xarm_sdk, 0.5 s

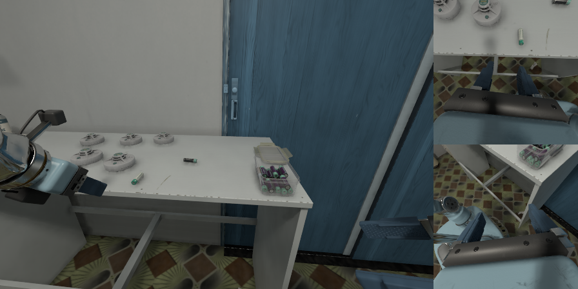R 255 -213 953, 48 61 -63, 81 -58 5, 94. L 334 317 986, 67 7 -74, -9 -98 -18, 51. Camera 63 8 1198, 93 8 -36, 9 -100 0
right.set_servo_cartesian([254.6, -213.3, 952.8, 175.9, -50.7, 57.4])
right.set_gripper_position(850)
left.set_servo_cartesian([334.5, 317.3, 985.5, -166.5, -40.8, -14.0])
left.set_gripper_position(459)

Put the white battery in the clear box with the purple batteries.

right.set_servo_cartesian([255.2, -213.4, 952.8, 175.9, -50.6, 57.4])
left.set_servo_cartesian([426.5, 281.0, 998.1, -179.4, -41.1, 1.1])
left.set_gripper_position(339)
